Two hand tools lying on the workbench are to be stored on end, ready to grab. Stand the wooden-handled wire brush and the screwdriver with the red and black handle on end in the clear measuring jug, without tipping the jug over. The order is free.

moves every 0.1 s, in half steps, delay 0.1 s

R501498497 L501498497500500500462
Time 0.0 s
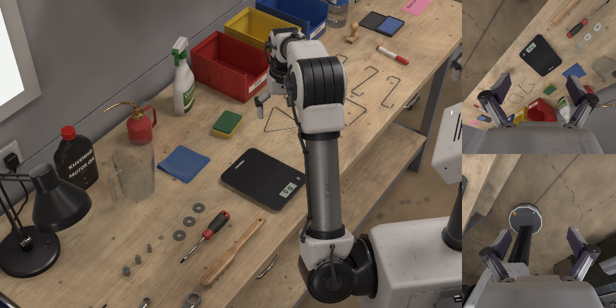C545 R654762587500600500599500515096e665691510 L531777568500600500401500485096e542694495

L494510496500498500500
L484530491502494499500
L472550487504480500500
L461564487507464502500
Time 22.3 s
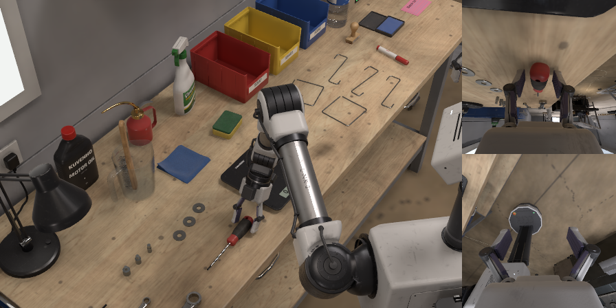C545 R654762587500600500599500515096e665691509 L509860547475590464582500443041e528740532

hold
hold
L501492497
L499480498
L497466499
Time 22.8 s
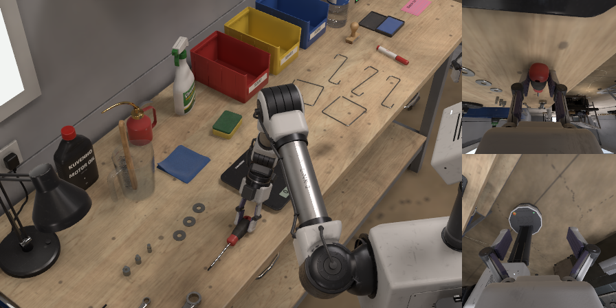C545 R654762587500600500599500515096e665691509 L509859547475590464582500443032e528740532

L496452500
L494442500500502500500
L491434503500506500500
L489440504499510498500
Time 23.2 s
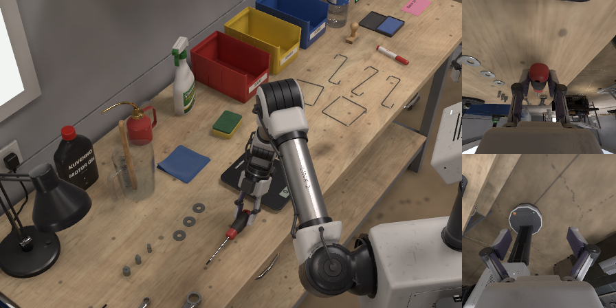C545 R654762587500600500599500515096e665691509 L508852548475590464582500442032e527733529

L491454503499512498500
L492472503501510497500
L496486500
L499494498500502500500
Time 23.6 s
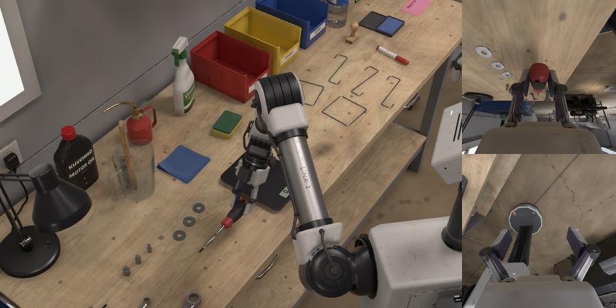C545 R654762587500600500599500515096e666691510 L506842549474591467578499437032e526726524

hold
hold
L496484501501510497500
L491470503502522493500
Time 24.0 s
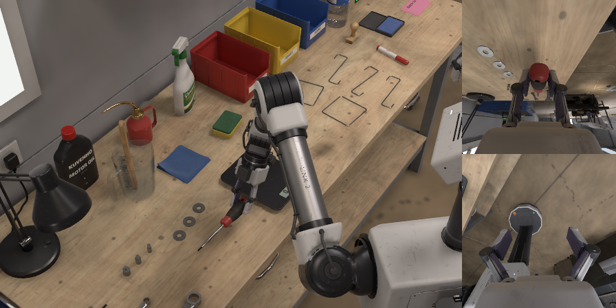C545 R654762587500600500599500515096e665691510 L506842549474591467577499436032e526726524

L486456507504538488500
L482450509505550483500
L479448512505560479500
L479448512504566475500
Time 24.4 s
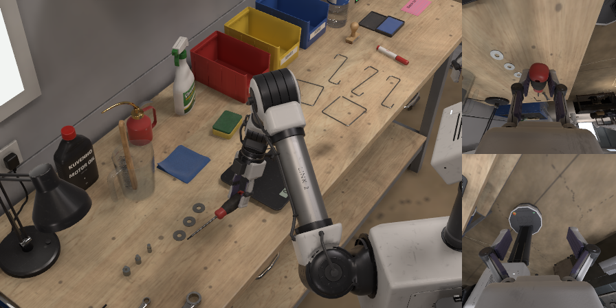C545 R654762587500600500599500515096e666691509 L504835551474593475561495421032e523720519

L478452510502566471500
L480454509500566470500
L479456512496566472500
L479456512492566473500
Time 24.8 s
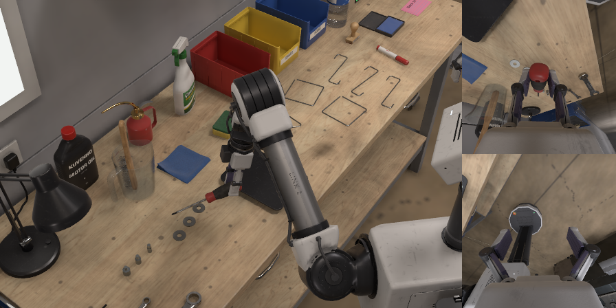C545 R654762587500600500599500515096e666691510 L499826553484598486520490403032e513713509

L479456512488566474500
L478458510487566475500
L476458511485568476500
L474458512483568476500
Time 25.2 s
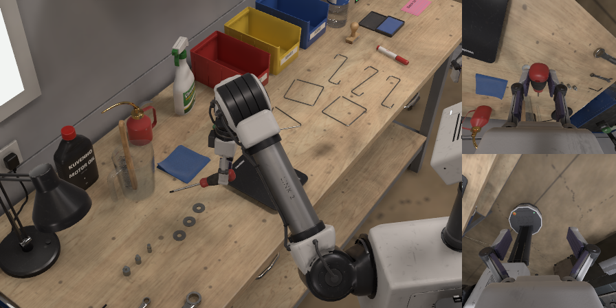C545 R654762587500600500599500515096e665692510 L495818556495599485474484405032e507713504

L473456512480568480500
L473456512478568480500
L471458513477568483500
L471460513476568486500
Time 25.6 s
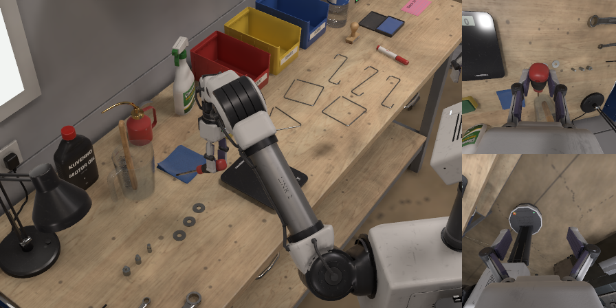C545 R654762587500600500599500515096e665691510 L489810558501596473433481428032e506717507

L469460514474568488500
L469460514472568489500
L467462514471568491500
L466462512470568494500
